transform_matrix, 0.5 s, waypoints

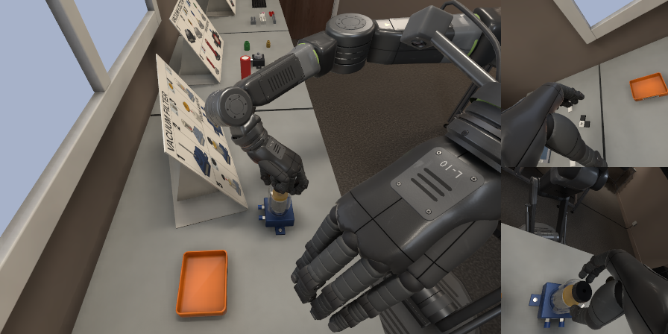R 509 -273 979, 0 1 -100, -71 71 0, 44, tips 15 17 124, 24 76 126, 6 76 125, -10 40 66, -21 39 60. L 583 -15 1201, 0 0 -100, -100 0 0, 96, tips 15 12 123, 21 -106 124, 4 -106 125, -13 -107 122, -28 -104 102. Camera 716 47 1457, -26 -62 -74, -91 42 -3
right matrix: -0.707 -0.707 0.000 0.509 -0.707 0.707 0.005 -0.273 -0.004 0.003 -1.000 0.979; gripper: 0.044; thumb: 0.015 0.017 0.124; index: 0.024 0.076 0.126; middle: 0.006 0.076 0.125; ring: -0.010 0.040 0.066; little: -0.021 0.039 0.060
left matrix: 0.000 -1.000 0.001 0.583 -1.000 0.000 0.002 -0.015 -0.002 -0.002 -1.000 1.201; gripper: 0.096; thumb: 0.015 0.012 0.123; index: 0.021 -0.106 0.124; middle: 0.004 -0.106 0.125; ring: -0.013 -0.107 0.122; little: -0.028 -0.104 0.102

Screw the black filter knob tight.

right matrix: -0.706 -0.708 0.001 0.510 -0.708 0.706 0.004 -0.272 -0.003 0.002 -1.000 0.979; gripper: 0.026; thumb: 0.015 0.026 0.125; index: 0.024 0.065 0.126; middle: 0.006 0.067 0.125; ring: -0.010 0.041 0.067; little: -0.022 0.039 0.060
left matrix: 0.000 -1.000 0.001 0.583 -1.000 0.000 0.002 -0.015 -0.002 -0.001 -1.000 1.200
